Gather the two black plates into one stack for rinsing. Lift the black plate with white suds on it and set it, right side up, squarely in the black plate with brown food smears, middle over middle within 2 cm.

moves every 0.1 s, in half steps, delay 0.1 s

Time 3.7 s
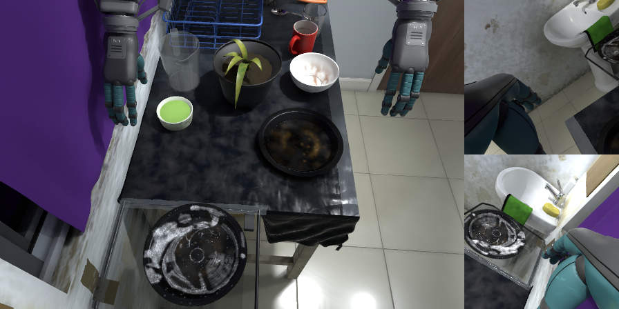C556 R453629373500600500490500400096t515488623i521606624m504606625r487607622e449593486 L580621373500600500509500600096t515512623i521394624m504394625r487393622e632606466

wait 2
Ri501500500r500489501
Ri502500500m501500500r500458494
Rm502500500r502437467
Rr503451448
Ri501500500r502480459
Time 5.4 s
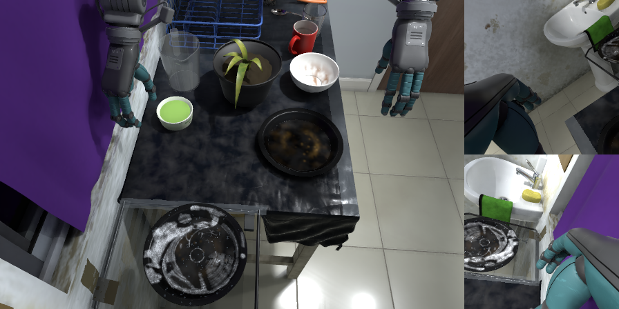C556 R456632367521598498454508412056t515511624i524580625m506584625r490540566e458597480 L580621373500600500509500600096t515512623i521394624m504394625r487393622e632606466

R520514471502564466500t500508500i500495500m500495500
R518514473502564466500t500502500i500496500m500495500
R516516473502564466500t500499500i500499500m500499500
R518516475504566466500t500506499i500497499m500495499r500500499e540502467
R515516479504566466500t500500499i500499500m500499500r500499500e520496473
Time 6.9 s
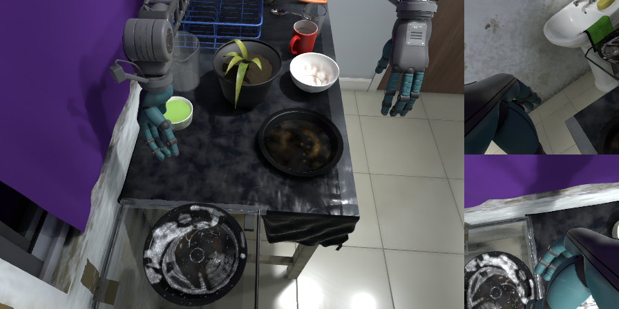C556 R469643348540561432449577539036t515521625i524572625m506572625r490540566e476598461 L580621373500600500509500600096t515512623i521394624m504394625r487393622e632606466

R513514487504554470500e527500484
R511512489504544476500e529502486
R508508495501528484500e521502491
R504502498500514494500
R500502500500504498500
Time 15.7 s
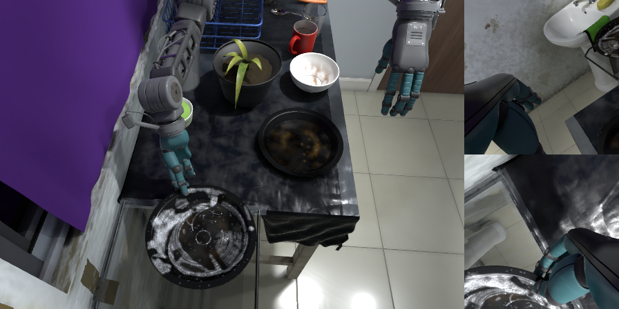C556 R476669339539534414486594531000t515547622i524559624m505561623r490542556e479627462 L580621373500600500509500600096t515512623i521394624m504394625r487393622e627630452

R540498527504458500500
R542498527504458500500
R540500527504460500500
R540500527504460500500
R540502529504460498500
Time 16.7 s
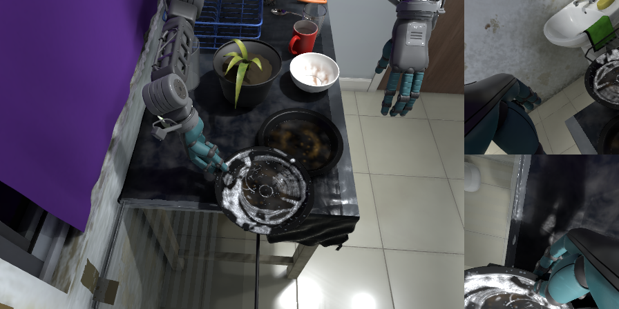C556 R499669355584539461467592520000t515547622i524559624m505561623r490542556e473624461 L580621373500600500509500600096t515512623i521394624m504394625r487393622e627630452

R544502529500458500500
R544502527500460500500
R544500527500460498500
R546502527500460498500
R546500527500458498500
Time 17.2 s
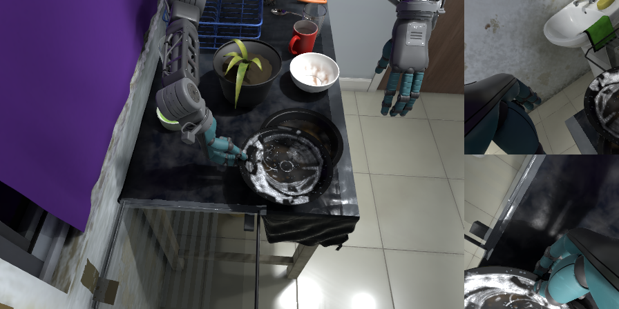C556 R510670363592539493461592507000t515547622i524559624m505561623r490542556e473623457 L580621373500600500509500600096t515512623i521394624m504394625r487393622e627630452

R548502527500458500500
R544502527500460500500
R542506527500460502500
R540510527498462506500
R538514525497464514500
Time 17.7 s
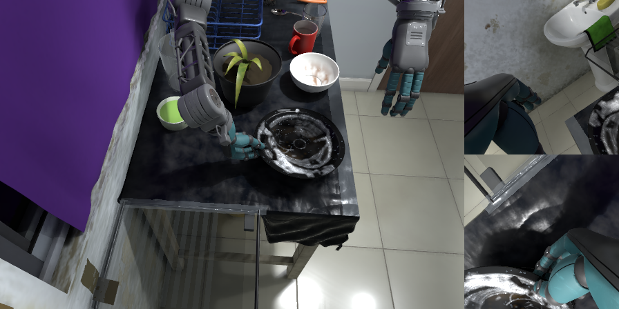C556 R522670372588540525461592493000t515547622i524559624m505561623r490542556e476621453 L580621373500600500509500600096t515512623i521394624m504394625r487393622e627630452

R531518518493476522500
R519518511488488529500
R512518507482496533500
R510516505480498533500
R510512505478500533500
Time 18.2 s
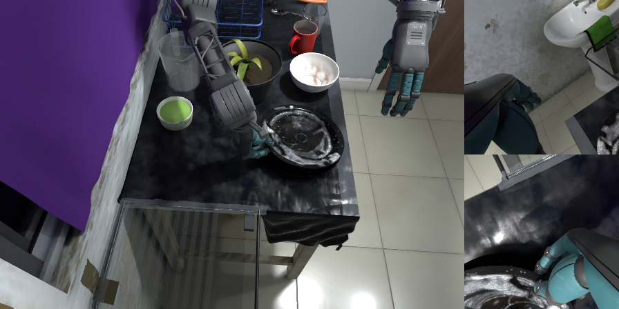C556 R528675376572559536445581478000t515547622i524559624m505560623r490542556e478621452 L580621373500600500509500600096t515512623i521394624m504394625r487393622e627630452

R510506505480500531500
R508504505487500521500
Rt504523487i497485494r500501500
hold
hold
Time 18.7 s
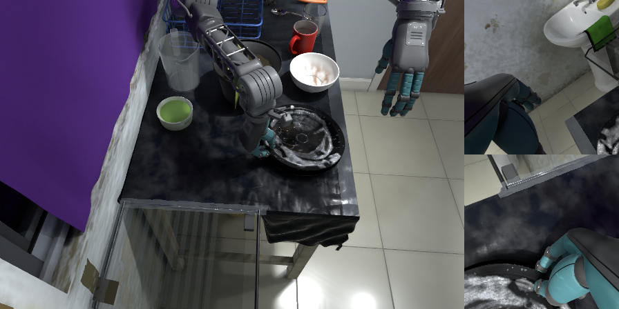C556 R529678377558577527430564468000t515548621i524559624m505560623r490542556e478623455 L580621373500600500509500600096t515512623i521394624m504394625r487393622e627630452

hold
R500500500t502512494i498492497m500494497
Rt500499500i500499500m500499500
Rt500498500i500502500m500502500
Rt500496500i500504500m500504500
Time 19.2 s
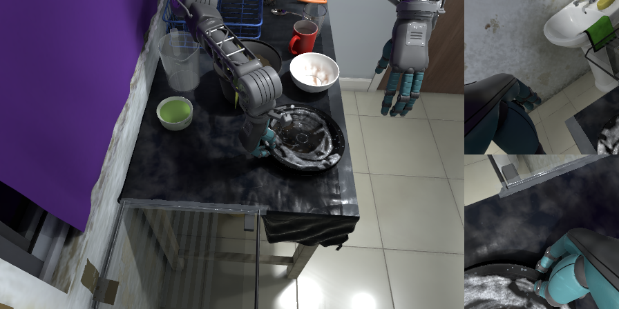C556 R529678377558577527430564468000t515546622i523561625m506561624r490543556e478623455 L580621373500600500509500600096t515512623i521394624m504394625r487393622e627630452

Rt500497500i500504500m500504500
Rt500497500
hold
hold
R494500498i500500499e490496495
R484502493m500500499
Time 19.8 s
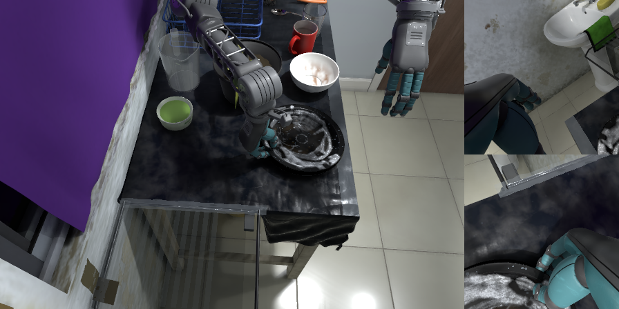C556 R529678377558577527430564468008t515543621i524566625m506566624r490543556e478623455 L580621373500600500509500600096t515512623i521394624m504394625r487393622e627630452

R477502490
R477504490i500499500
R477506488
R473508486m500499500
R477506486t500495501m500499501r500499501
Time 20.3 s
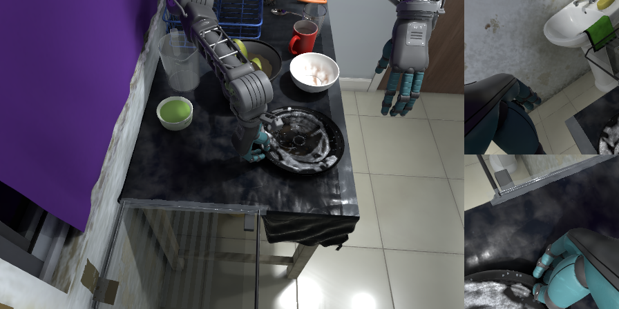C556 R524679374558577527430564468008t515543621i524565624m506566623r490543556e476622454 L580621373500600500509500600096t515512623i521394624m504394625r487393622e627630452

R486504493t500491502i500498500m500497501r500499505
Rt500490502i500499501m501498501r500499505
Rt500492502m501499501r500499506
Rt500495501r500499505
R498494498t500491501i500506500m500506501r500499504
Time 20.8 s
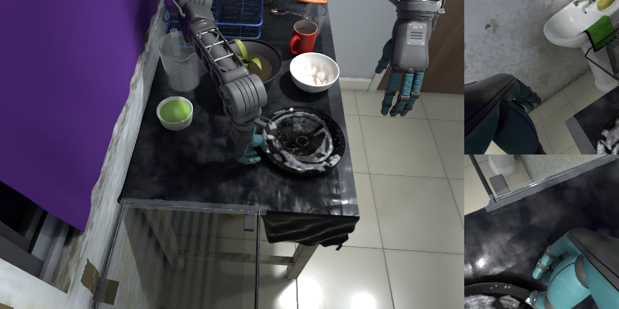C556 R521680373558577527430564468017t515532624i524564625m506564625r490541563e475621453 L580621373500600500509500600096t515512623i521394624m504394625r487393622e627630452

R481468489t500480500i500518500m500518500
R461438479t500471500i500527500m500529500
R456414475t500477500i500523500
R463408480t500487500
R477412488
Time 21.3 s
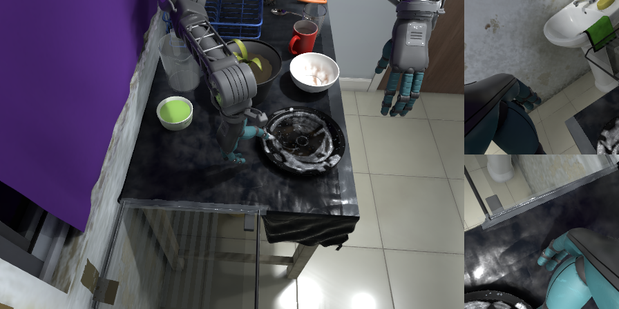C556 R514667369558577526430564468075t515502625i524592626m507592625r490540566e471619451 L580621373500600500509500600096t515512623i521394624m504394625r487393622e627630452

R484426495
R490454499
hold
hold
hold
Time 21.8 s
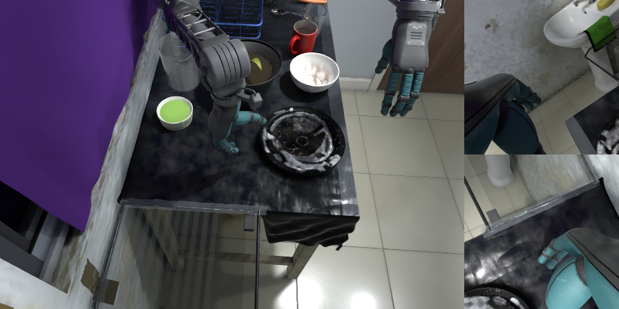C556 R511655368558577527430564468080t515500625i524594626m507594625r490540566e468616449 L580621373500600500509500600096t515512623i521394624m504394625r487393622e627630452

hold
hold
hold
hold
hold
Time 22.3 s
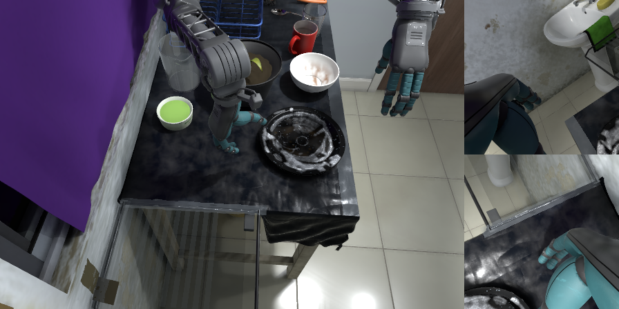C556 R512655368558577527430564468080t515500625i524594626m507594625r490540566e469616449 L580621373500600500509500600096t515512623i521394624m504394625r487393622e627630452

hold
hold
hold
hold
hold
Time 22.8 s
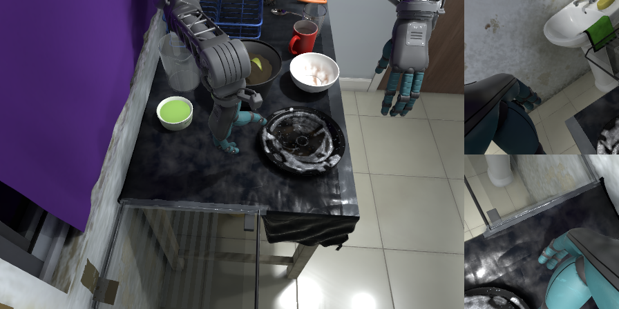C556 R512655368558577527430564468080t515500625i524594626m507594625r490540566e469616449 L580621373500600500509500600096t515512623i521394624m504394625r487393622e627630452

done
